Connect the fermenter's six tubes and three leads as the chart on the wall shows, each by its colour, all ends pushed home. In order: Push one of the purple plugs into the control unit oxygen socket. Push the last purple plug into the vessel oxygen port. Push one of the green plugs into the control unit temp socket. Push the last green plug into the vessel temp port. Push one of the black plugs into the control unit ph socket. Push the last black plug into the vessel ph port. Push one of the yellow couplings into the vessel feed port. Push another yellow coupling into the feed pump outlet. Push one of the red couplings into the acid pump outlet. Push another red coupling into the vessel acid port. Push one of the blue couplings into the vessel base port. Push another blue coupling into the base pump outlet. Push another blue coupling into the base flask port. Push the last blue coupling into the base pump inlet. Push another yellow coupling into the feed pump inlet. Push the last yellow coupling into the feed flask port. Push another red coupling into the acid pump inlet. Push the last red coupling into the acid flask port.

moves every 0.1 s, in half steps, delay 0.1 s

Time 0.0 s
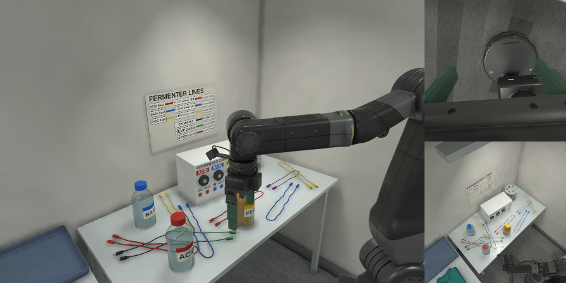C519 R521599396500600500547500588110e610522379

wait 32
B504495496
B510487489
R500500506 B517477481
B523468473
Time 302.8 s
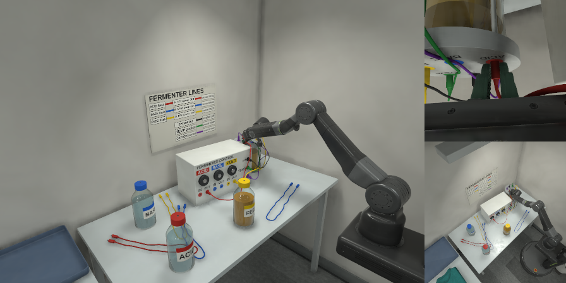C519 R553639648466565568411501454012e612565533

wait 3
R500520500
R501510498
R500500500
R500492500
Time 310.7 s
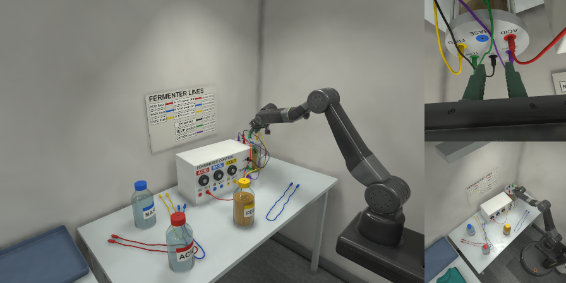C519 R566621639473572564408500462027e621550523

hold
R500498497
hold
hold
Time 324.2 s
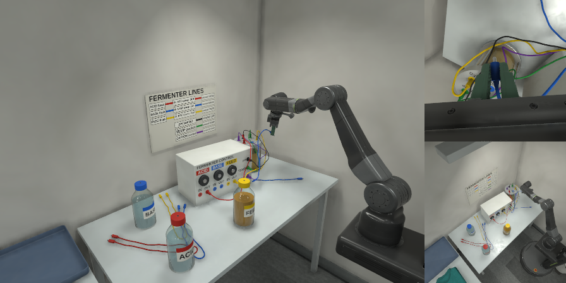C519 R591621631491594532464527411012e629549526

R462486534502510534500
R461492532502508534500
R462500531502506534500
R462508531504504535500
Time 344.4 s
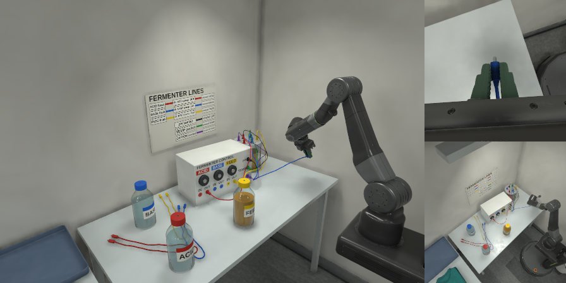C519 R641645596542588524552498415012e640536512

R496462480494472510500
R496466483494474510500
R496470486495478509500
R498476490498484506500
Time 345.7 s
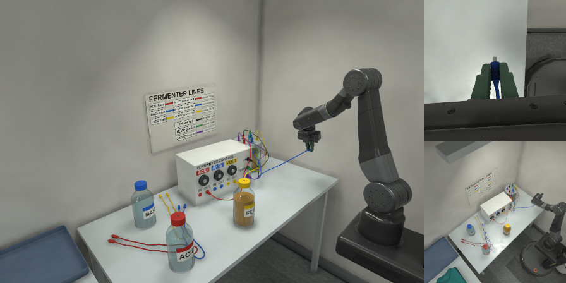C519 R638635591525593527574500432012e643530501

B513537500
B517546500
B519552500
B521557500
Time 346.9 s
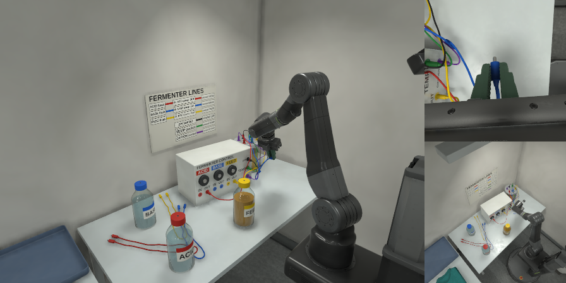C519 R579635566526593528574499432012e586530476

hold
hold
hold
hold
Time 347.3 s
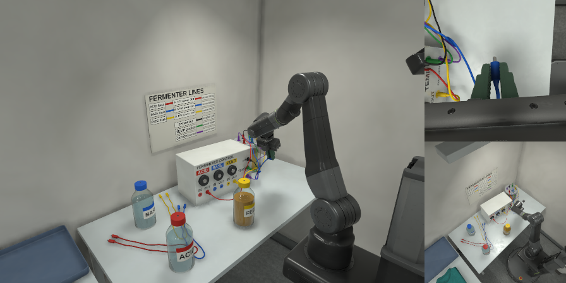C519 R579635566526593527574500432012e585530476

hold
hold
R500498497499496502500
R497498497500492503500
R493498496499484504500
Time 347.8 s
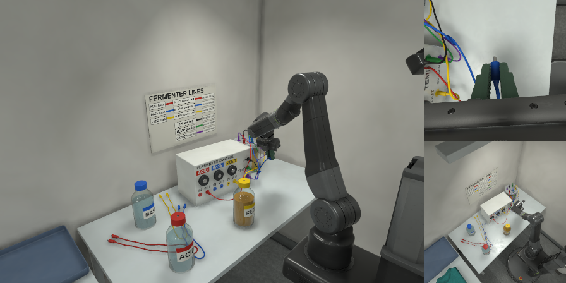C519 R578635566524593528576500435012e585530476

R487496494498476506500
R485496492498472509500
R482496490496468510500
R482496490495466509500
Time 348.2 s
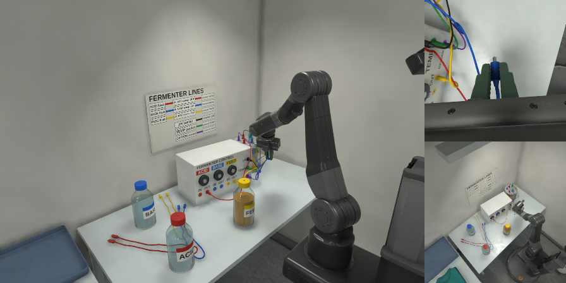C519 R575634565512595530588504452012e587528473

R484496491495466509500
R484496491496466510500
R482494490496466510500
R481494488495466512500
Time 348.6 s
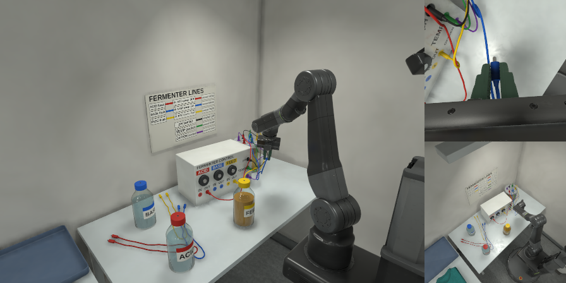C519 R571634563498596528597509476012e590527471

R484496488495466512500
R484496488495466509500
R482494487495466509500
R478494489498466511500
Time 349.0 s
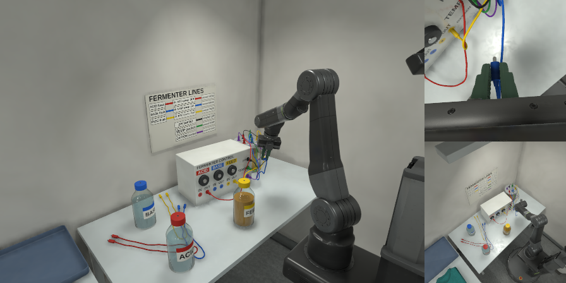C519 R567633561484596522599516502012e591527470

R474498490499468513500
R468502494501472517500
R463508494501474523500
R457512494504476525500
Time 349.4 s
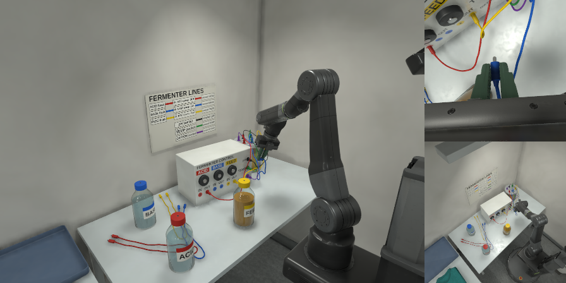C519 R560634559467593517593529524012e592528472

R454514494506480527500
R451514495506480529500
R451514495506480529500
R459514496506482527500
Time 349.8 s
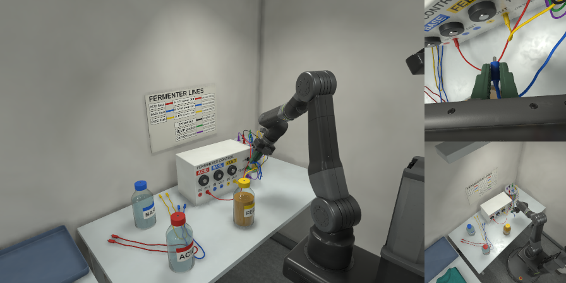C519 R549637558446583514580546539012e592530478

R466512497506486524500
R476510497504490517500
R486504495502494510500
R495500496500496506500
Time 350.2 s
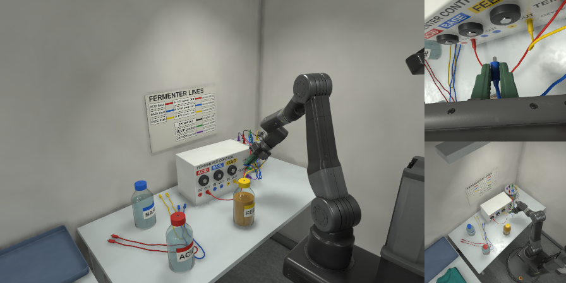C519 R544639558434574512570554547012e591532483

R500500497
hold
hold
hold
R492506501502502501500
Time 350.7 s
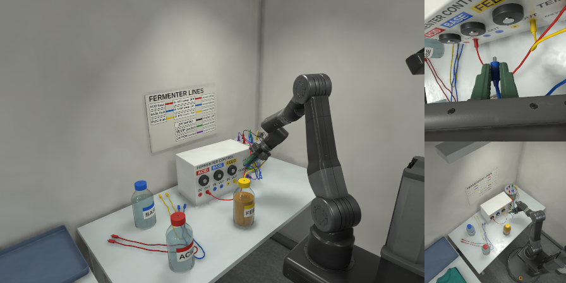C519 R544640558433574511569555548012e591532483

R483516501503504503500
R469532502505506510500
R456548504507508514500
R447564506507510517500
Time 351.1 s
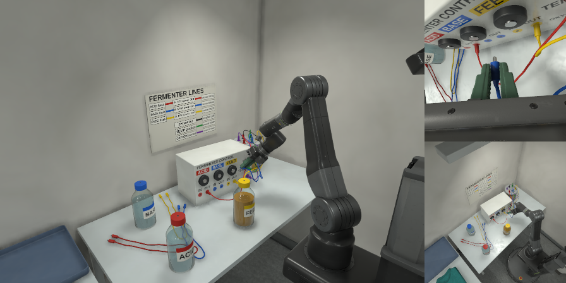C519 R537647559430569517567558546012e589535489

R442570508510512519500
R447570506510510516500
R452568503507508514500
R460560503505506510500
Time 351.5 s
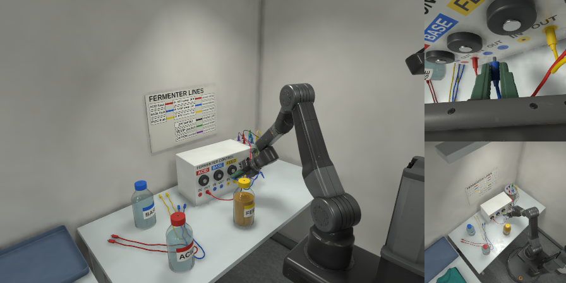C519 R525663561424559526564563545012e583545502

R469554502503504505500
R476544497
R481536497
R489524498
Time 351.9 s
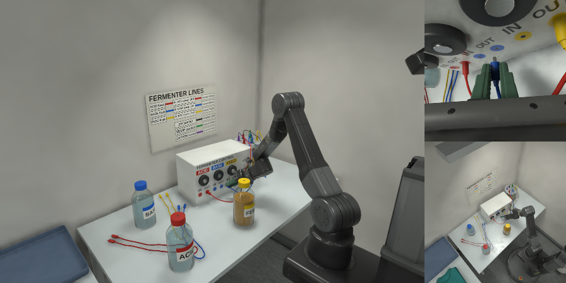C519 R519673561423557528563564545012e578553510

R496514499
R498504499
hold
hold
hold
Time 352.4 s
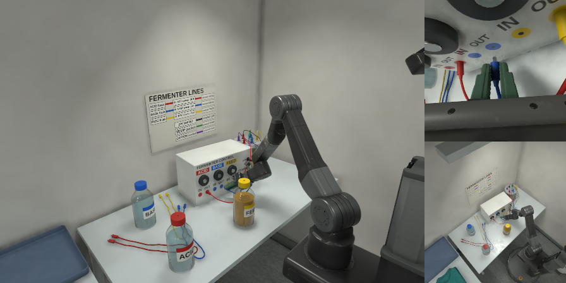C519 R518675562423557528563564545012e577554511

hold
R496500502
R492502503
R490502505
R492500503
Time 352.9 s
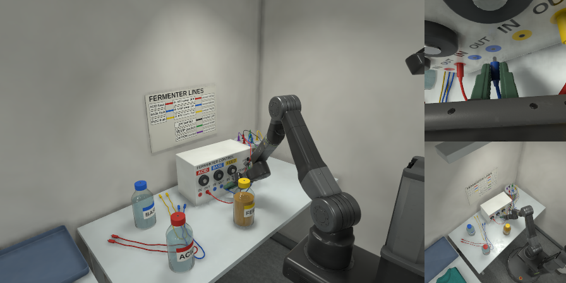C519 R517676563423557528563564545012e576555512

R492500503
R492500506
hold
hold
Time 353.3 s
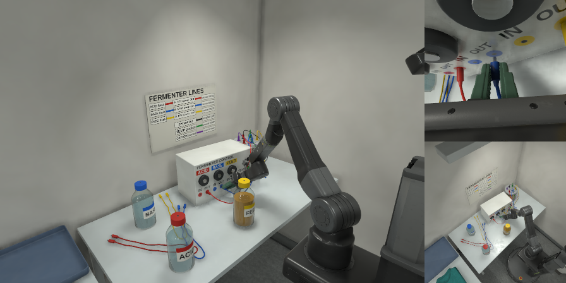C519 R515676564423557528563564545012e576556512

hold
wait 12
R497498500
R496498502
R495498503
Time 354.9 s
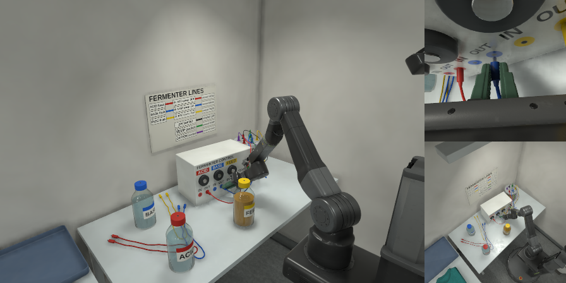C519 R515676564423557528563564545012e575556512

R496498505
R496498505
R496498505
hold
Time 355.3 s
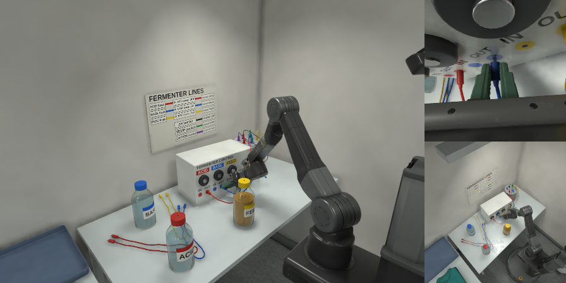C519 R515676565423557528563564545012e575556512

hold
hold
R495498506
R492500509
R491500511
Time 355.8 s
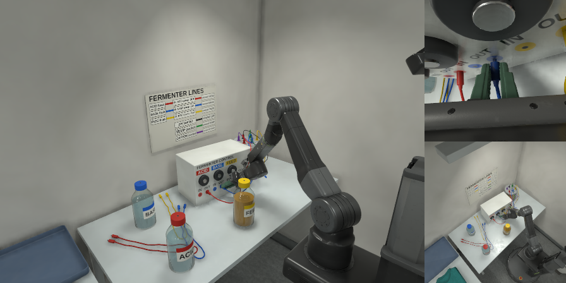C519 R514676566423557528563564545012e575557513

R489500512
hold
hold
hold
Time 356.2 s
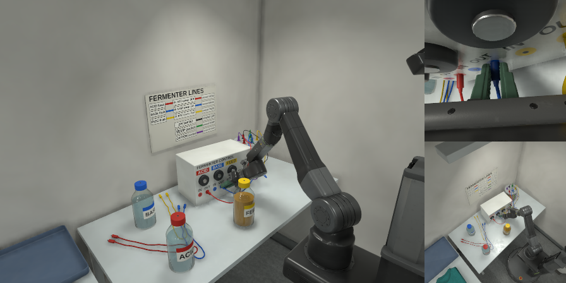C519 R514676567423557527563564545012e574557513

hold
hold
R491500508
hold
R491500511
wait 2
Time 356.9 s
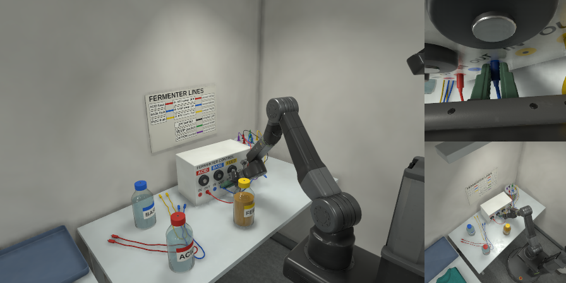C519 R514676567423558527563564545012e574557513

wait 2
R493500505
R497500500
R500500494
R502500491
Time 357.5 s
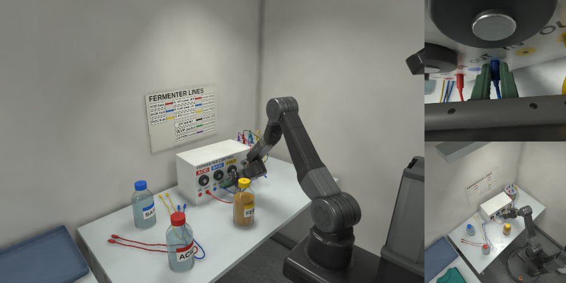C519 R514676567423557528563564545012e574557513

hold
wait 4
R502498494500498500514
R501498496500498500511
hold
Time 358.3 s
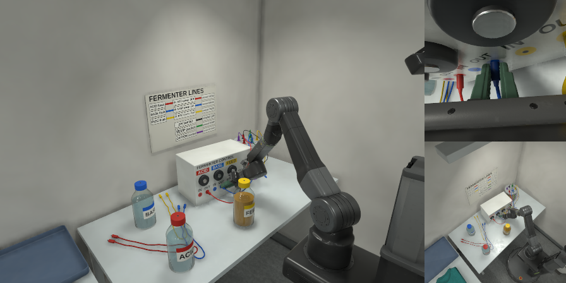C519 R514676567423556529563563545012e575557513

hold
R500498497
hold
hold
hold
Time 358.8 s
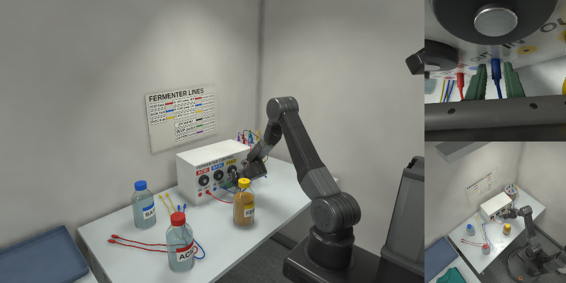C519 R514676566422557528563564545023e575557513

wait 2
R503496497
R508492494
R517486493
R524480491
R529476488
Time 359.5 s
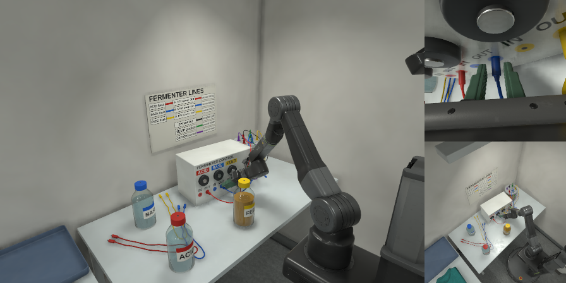C519 R517673565422557528563564545023e577554511

R532474485
R528476487
R523482489
R516488490
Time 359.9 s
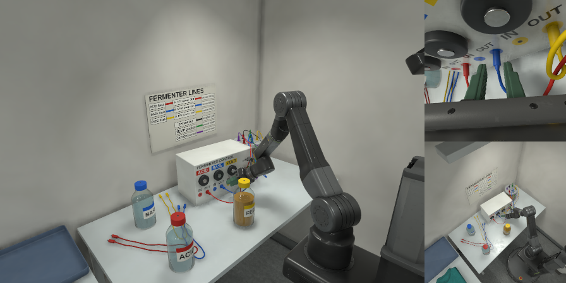C519 R523668563422556528563564545023e581550508

R511492494
R505494497
hold
R500498497
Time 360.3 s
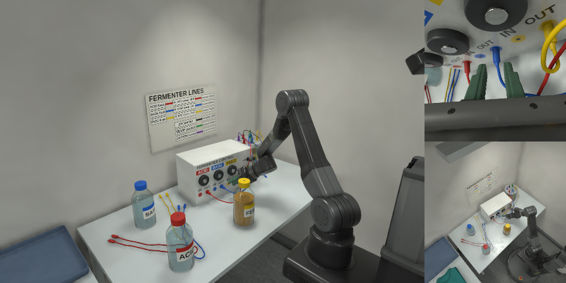C519 R525667562422557528563564545023e582549507

hold
R500498497500500500503
R500494497497498497500
R500486494494496495500
R501472490488496492500
R505460486482494487495
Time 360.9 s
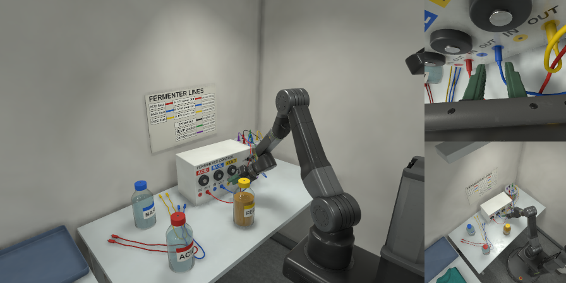C519 R525664561424561523564564543026e582546503

R500450482478490483500
R494446479476488482500
R491448476476490479505
R488452474477492477500
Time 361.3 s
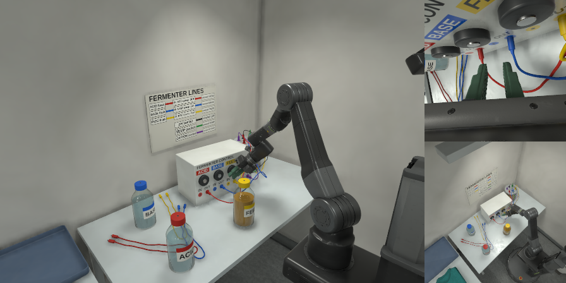C519 R524653557432573506570561537021e580540493

R482458469480494474500
R478462465483496471500
R476466460487496470500
R476472458490498469500
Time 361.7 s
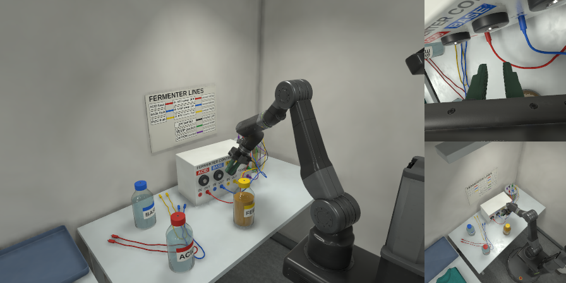C519 R520645550450586493580550532021e576536485

R470478455494500468500
R463482454497502468500
R459488453501504469500
R456494453505504467500
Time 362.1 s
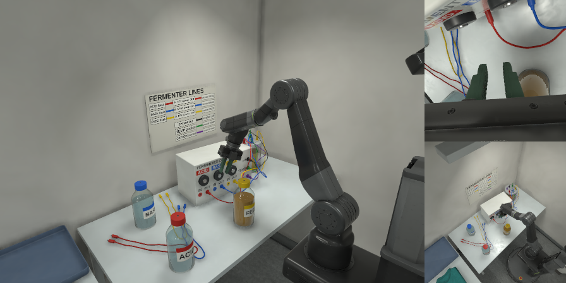C519 R512641540472596491591529530021e569535478

R446502452511504470500
R437508453514506472500
R435514456518508476500
R435518462524508479500
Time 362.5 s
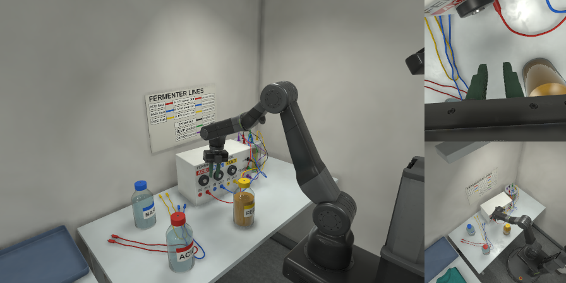C519 R498643530494600502596506527021e558538471

R433522467526508483500
R430524473528506487500
R429528483531506492500
R429530493532506497500
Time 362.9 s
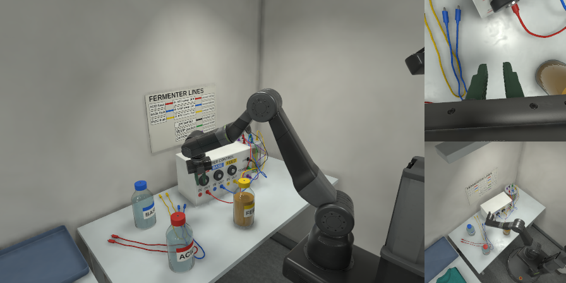C519 R483649524505597523597490521021e544544465

R433532500533504499500
R438532504534504503500
R447534512532502509500
R456538517531500514500
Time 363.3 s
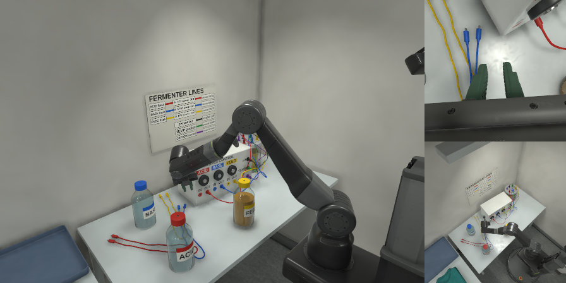C519 R468656525505588547598487515021e532553462

R463540524531500516500
R468542528529498518500
R473544527525496517500
R479546524521498516500
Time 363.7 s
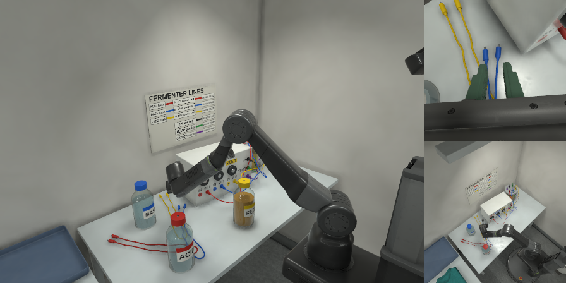C519 R460666530494576564599495514021e525561464

R486546519514498512500
R492544515508498507500
R496530510
R499518504
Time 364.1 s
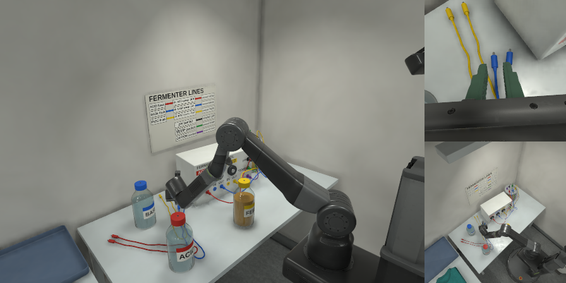C519 R457675534490571570599500515021e520568467

R502506501
hold
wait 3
R504498501
R506498502
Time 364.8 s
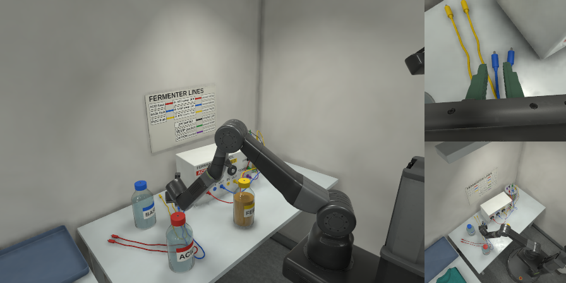C519 R457676534490571570599500515021e520569468

hold
hold
hold
R500502503502500501500
R498510509
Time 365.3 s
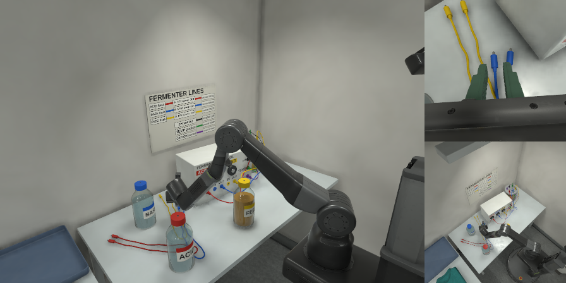C519 R457676534490571570599500515021e520569468

R497520516
R496526520
R497532521
R497534521
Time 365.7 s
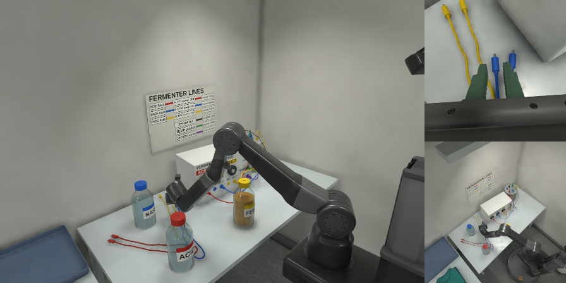C519 R456682538490571570599500515021e517574471

R497530521
R497522519
R501516511
R502510507
